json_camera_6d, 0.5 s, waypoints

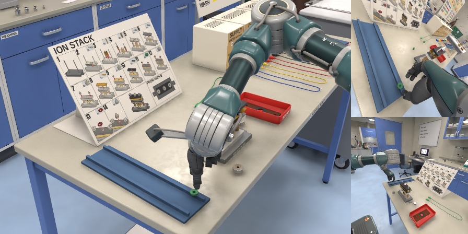R 48 135 901, 0 86 50, 3 -50 86, 33, tips 15 22 124, 24 70 125, 6 71 125, -10 40 65, -21 39 59. Base. Camera 636, 0 -87 -50
{"arm": {"position": [0.048, 0.135, 0.901], "rotation": [-0.999, -0.019, 0.026, 0.032, -0.502, 0.864], "gripper": 0.033, "thumb": [0.015, 0.022, 0.124], "index": [0.024, 0.070, 0.125], "middle": [0.006, 0.071, 0.125], "ring": [-0.010, 0.040, 0.065], "little": [-0.021, 0.039, 0.059]}, "base": [0.000, 0.000, 0.000]}

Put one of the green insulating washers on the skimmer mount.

{"arm": {"position": [0.050, 0.137, 0.900], "rotation": [-0.946, -0.168, 0.279, 0.325, -0.472, 0.819], "gripper": 0.032, "thumb": [0.015, 0.024, 0.124], "index": [0.024, 0.070, 0.125], "middle": [0.006, 0.071, 0.125], "ring": [-0.010, 0.041, 0.066], "little": [-0.021, 0.039, 0.059]}, "base": [0.000, 0.000, 0.000]}
